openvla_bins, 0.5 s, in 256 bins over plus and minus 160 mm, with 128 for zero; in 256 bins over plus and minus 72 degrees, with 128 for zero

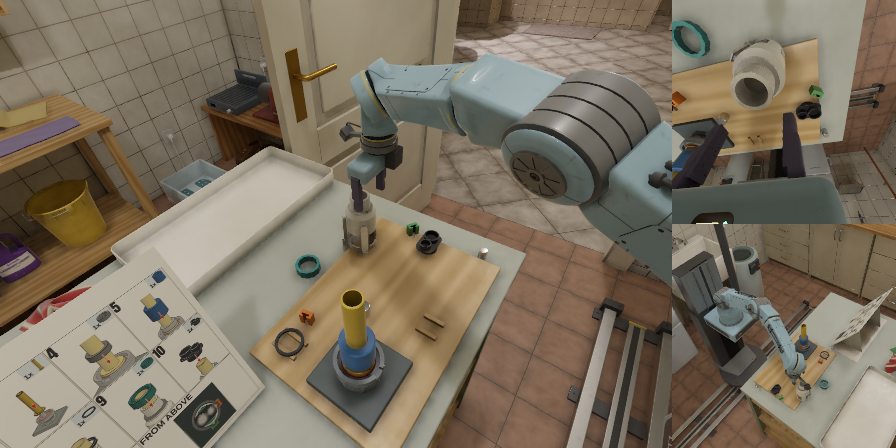R 88 -79 711, 9 73 67, 61 -57 55, 68. Camera 603, -9 -73 -68

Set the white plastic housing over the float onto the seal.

116 134 146 129 128 128 197
